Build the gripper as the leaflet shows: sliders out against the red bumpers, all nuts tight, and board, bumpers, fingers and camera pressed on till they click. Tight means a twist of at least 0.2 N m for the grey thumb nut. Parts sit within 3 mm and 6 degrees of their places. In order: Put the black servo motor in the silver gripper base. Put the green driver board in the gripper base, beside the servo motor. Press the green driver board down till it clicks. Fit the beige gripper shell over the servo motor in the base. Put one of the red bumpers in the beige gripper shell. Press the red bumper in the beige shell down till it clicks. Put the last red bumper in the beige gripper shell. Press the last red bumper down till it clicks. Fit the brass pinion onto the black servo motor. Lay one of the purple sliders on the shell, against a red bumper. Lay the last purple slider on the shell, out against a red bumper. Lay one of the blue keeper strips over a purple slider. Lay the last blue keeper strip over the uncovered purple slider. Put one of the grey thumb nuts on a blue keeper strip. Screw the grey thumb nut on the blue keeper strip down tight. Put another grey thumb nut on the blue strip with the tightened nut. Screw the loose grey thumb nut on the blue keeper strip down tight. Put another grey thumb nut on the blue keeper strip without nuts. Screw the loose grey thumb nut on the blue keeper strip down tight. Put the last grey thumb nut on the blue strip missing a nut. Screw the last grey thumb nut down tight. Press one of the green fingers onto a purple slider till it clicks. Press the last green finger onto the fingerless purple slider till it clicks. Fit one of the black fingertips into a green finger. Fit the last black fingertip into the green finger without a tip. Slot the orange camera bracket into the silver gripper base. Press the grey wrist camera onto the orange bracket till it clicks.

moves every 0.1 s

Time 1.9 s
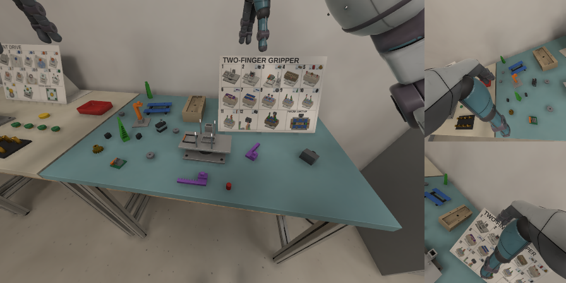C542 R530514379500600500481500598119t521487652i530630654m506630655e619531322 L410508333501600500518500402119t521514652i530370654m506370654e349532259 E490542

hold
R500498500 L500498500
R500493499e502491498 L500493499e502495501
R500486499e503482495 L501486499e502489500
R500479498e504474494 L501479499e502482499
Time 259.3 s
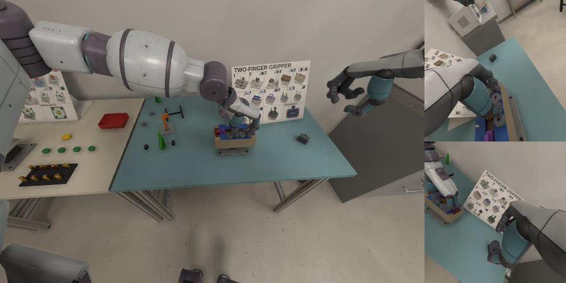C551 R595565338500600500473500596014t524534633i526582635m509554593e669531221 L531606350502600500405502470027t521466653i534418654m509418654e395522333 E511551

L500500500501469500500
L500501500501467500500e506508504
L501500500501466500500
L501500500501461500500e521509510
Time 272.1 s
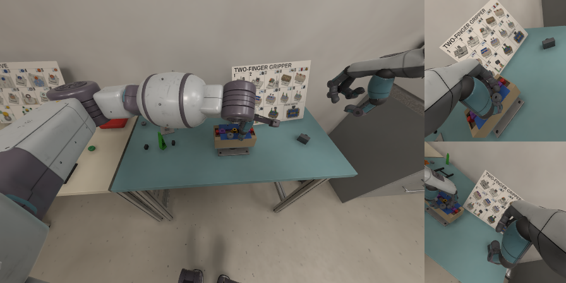C551 R595565337500600500473500596014t524534633i526582635m509554593e670531221 L531607350501600501466501406028t522466653i533418654m509418654e407563335 E511551

hold
hold
L500501501
hold
hold
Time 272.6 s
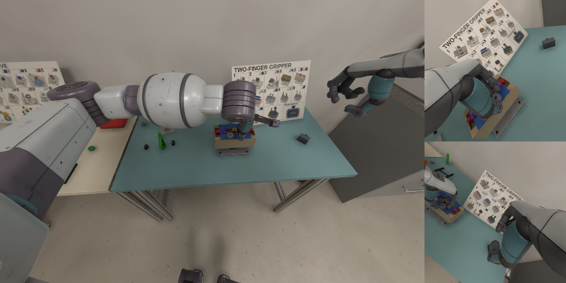C551 R595565337500600500473500596014t524534633i526582635m509554593e670531221 L531607350501600501466501406028t522466653i533418654m509418654e407563335 E511551

hold
Lt500499500i500501500m500501500
L500500500500501500500t500496500i500504500m500505500
hold
L500500500500504500500t500496500i500504500m500505500
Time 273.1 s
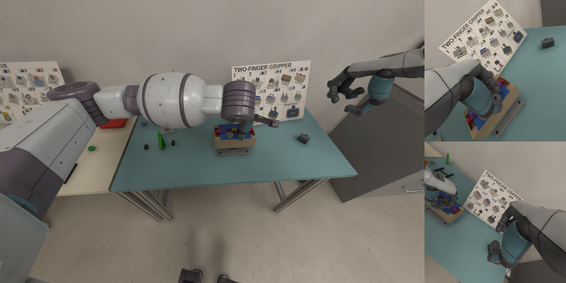C551 R595565337500600500473500596014t524534633i526582635m509554593e670531221 L532607350501600501465501406022t522464653i533422654m509422654e407563335 E511551

L500500500500521500500t500502500i500504500m500504500e480492494
L500500500500539500500i500504500m500500499
L499500500500548500500t500492498i500502499m500503498
L499501500499548499500t501480495i499505498m500507497e471475491
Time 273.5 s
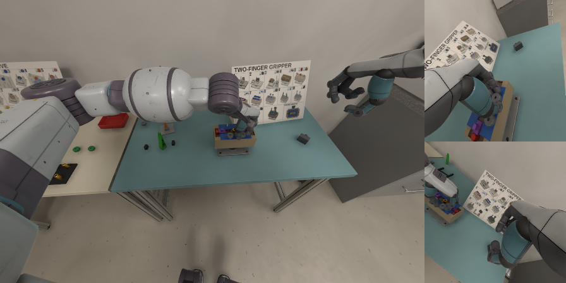C551 R595565337500600500473500596014t524534633i526582635m509554593e670531221 L532607350500600501423501436019t522463653i534424654m509424654e397559332 E511551

L500501500499546499500t502472491i498510496m499512495e481455498
L500500500498540499500t502476492i498511496e489451501
L500500501498536499500t501476492i498512496m499512495e499463503
L500500501498534499500e504482503
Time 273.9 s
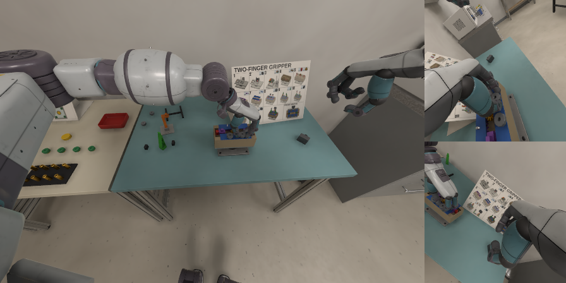C551 R595565337500600500473500596014t524534633i526582635m509554593e669531221 L531607350501600501401501486016t522461653i533425654m508425653e392543332 E511551

L500500501499535499500
L501500501499536499500t501477493m500511496
L501500501499537499500
L501500501499540500500t500479493i499511496m500510496e529516511
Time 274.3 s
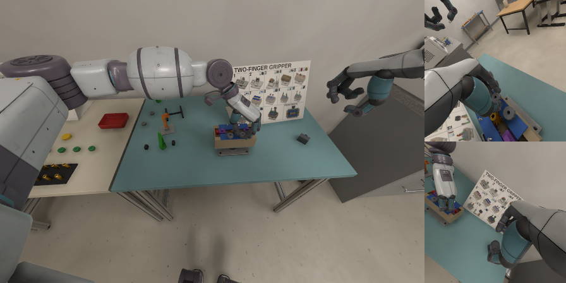C551 R595565338500600500473500596014t524534633i526582635m509554593e670531221 L531607351503600500406503535016t523461653i533424654m509425654e398546334 E511551

L501501500499546501500i499510497
L501501500499551501500t500481494m499510496e549510516
L501501500499555501500t500482494i498509497
L502501500500558502500m499509496e564500516
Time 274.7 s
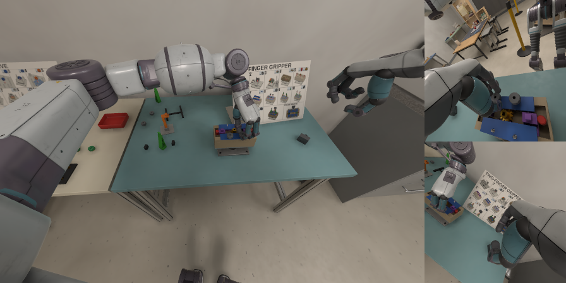C551 R595565337501600500473500596014t524534633i526582635m509554593e670531221 L532608350503600498452503588016t523461653i534424654m508425654e414551340 E511551

L502501500500560502500
L502501500500553502500e557494509
L501501500500532502500
L501500500
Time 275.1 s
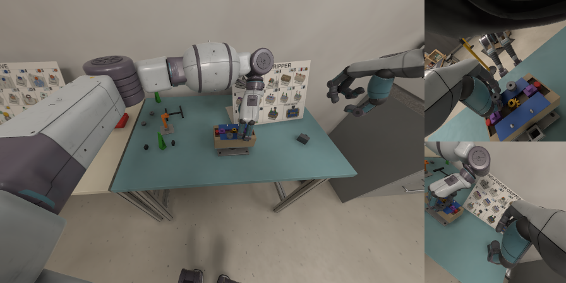C551 R595565338500600500473500596014t524534633i526582635m509554593e669531221 L532608350502600497510503599016t523461653i534424654m508425654e434550344 E511551

L500501500501502502500
Lt499481494i498511497m500510496
Lt499485495i499508497m500508497
Lt499493498i499504499m500503499
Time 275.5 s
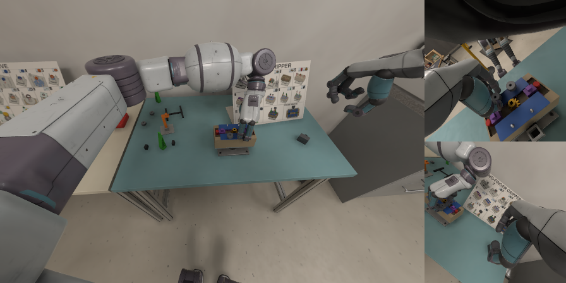C551 R595565338500600500473500596014t524534633i526582635m509554593e669531221 L532608350501600497510502599017t523461653i534424654m509425654e435550344 E511551

Lt501500500i500499500m499500500
L500500500500499500500t500501500m500499500
L500500500500498500500i500499500m500499500
L500500500500483500500i500499500m500499500
L500500500500462500500t500501500i500498500m500498500e463504495
